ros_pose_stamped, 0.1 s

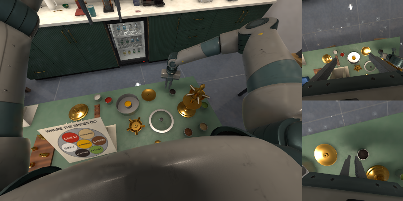R 590 -252 105, 0 1 -100, -35 -94 -1, 17. L 733 76 539, 0 0 -100, 0 -100 0, 128. Base. Head -12 60. Camera 123 -16 765, 49 -10 -87, -21 -98 0
right_pose: {position: {x: 0.5897, y: -0.2524, z: 0.1051}, orientation: {x: -0.985, y: 0.175, z: 0.001, w: 0.003}}
right_gripper: {position: 0.0171}
left_pose: {position: {x: 0.7335, y: 0.0764, z: 0.5391}, orientation: {x: -1.000, y: -0.001, z: 0.001, w: 0.001}}
left_gripper: {position: 0.1280}
base: {forward: 0.0000, left: 0.0000, turn_left: 0.000}
head: {pan: -0.211, tilt: 1.045}

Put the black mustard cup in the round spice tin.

right_pose: {position: {x: 0.5821, y: -0.2934, z: 0.0888}, orientation: {x: -0.985, y: 0.171, z: 0.001, w: 0.000}}
left_pose: {position: {x: 0.7335, y: 0.0766, z: 0.5391}, orientation: {x: -1.000, y: -0.001, z: 0.002, w: 0.001}}
base: {forward: 0.0001, left: -0.0001, turn_left: 0.000}
